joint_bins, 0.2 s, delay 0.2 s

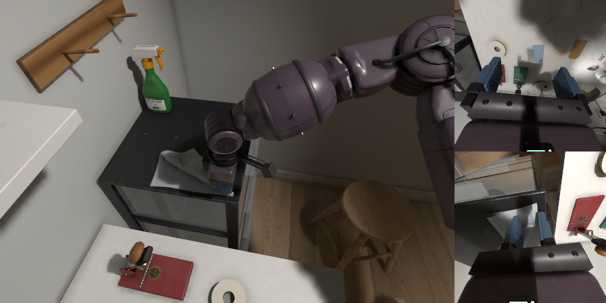R joints 12 130 10 99 122 -63 17, 688 -447 918, 2 0 -100, -3 100 0, 28. L joints 131 31 -53 113 -77 111 -67, 523 -85 1040, 0 0 -100, 0 100 0, 94. Torso joints 65. Camera 597 -104 1438, 15 -64 -75, -98 -20 -3

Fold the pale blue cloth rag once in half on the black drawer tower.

116 136 130 106 137 131 139 76 127 128 128 128 128 128 128 255 129
